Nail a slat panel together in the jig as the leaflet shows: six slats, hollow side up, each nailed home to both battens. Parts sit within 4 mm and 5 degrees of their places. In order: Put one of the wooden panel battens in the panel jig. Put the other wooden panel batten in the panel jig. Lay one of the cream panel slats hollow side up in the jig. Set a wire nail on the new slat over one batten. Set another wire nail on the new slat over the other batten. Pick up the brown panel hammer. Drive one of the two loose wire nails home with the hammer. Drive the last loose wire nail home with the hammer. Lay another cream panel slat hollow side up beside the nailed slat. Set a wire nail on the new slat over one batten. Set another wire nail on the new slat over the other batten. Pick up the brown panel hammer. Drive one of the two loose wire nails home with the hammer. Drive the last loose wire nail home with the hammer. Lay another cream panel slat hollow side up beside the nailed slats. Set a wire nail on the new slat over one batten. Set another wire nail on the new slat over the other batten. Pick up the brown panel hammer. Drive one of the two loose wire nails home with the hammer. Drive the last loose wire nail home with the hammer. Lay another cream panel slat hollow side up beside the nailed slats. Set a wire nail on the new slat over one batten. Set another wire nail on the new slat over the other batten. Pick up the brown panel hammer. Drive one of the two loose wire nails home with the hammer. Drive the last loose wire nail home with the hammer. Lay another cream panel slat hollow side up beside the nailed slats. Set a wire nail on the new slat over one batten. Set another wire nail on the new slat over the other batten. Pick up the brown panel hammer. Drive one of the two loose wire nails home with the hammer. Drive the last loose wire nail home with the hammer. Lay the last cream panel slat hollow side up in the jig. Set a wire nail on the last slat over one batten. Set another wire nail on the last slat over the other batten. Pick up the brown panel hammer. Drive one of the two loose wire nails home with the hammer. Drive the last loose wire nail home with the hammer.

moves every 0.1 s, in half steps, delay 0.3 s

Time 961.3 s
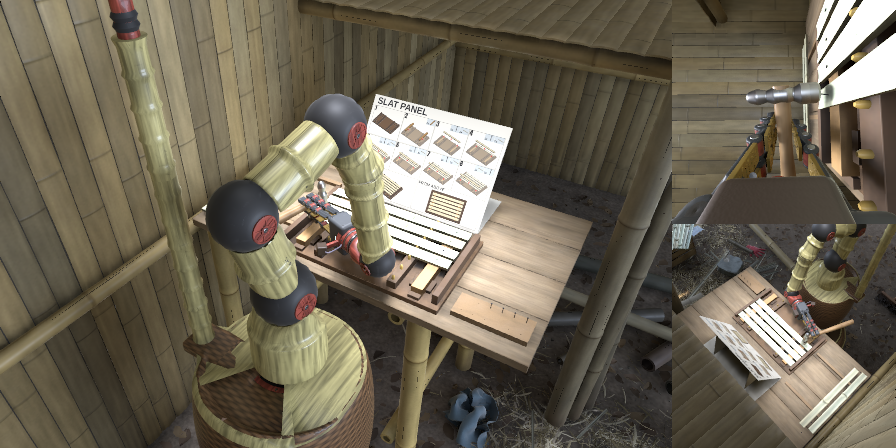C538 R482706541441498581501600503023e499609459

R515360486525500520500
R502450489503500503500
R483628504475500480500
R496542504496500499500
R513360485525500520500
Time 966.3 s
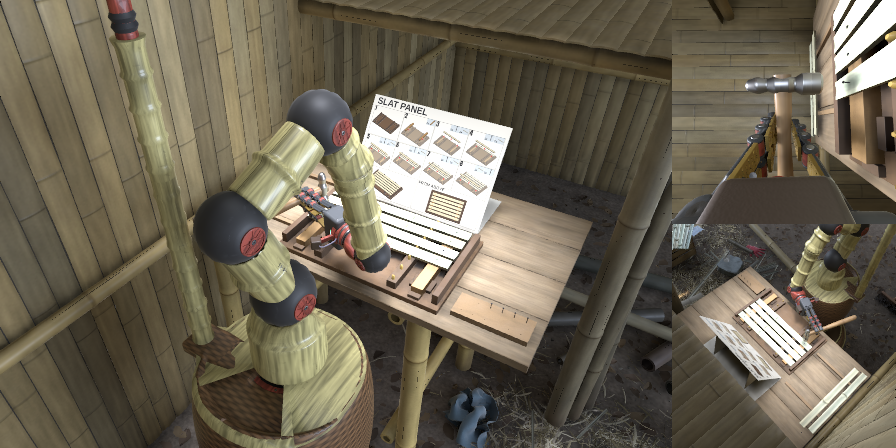C538 R477707538440504580505600499022e495607457

R496542504497500500500
R512364487525500520500
R502450489501500501500
R485630502476500479500
R496542504497500497500
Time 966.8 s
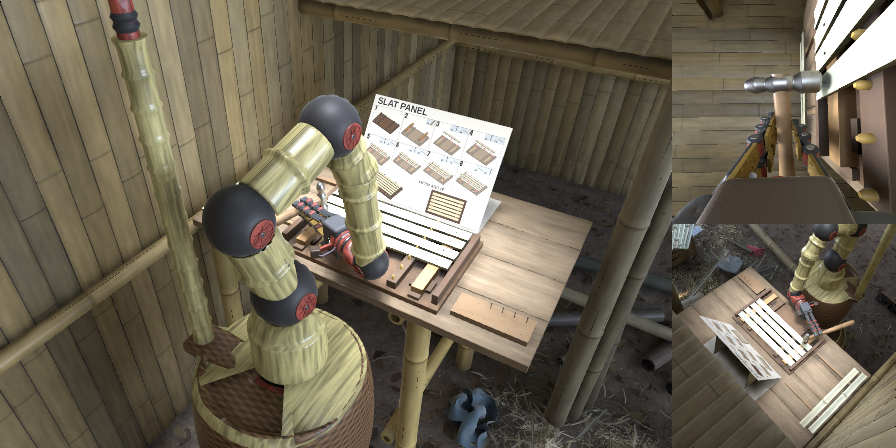C538 R478707539440500580502600502023e496609458

R512364487525500520500e463464451
R502450489503500503500
R485628502478500480500
R497542503496500499500
R512364487525500520500
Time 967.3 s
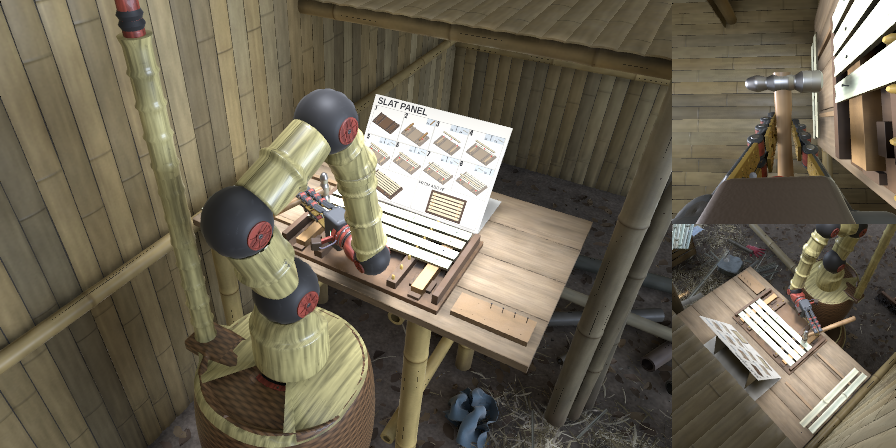C538 R479696538441494581499600506022e492603453

R502450489501500501500
R485628502476498479500
R497542503496498499500
R513340485530500524500
R511314472530500521500
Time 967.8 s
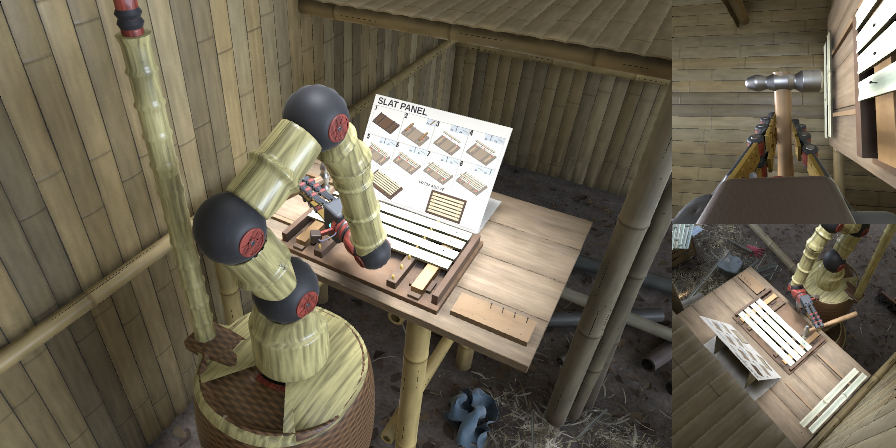C538 R478696537441497581501600505022e491602452

R499412477
hold
hold
hold
R498492493503500500500
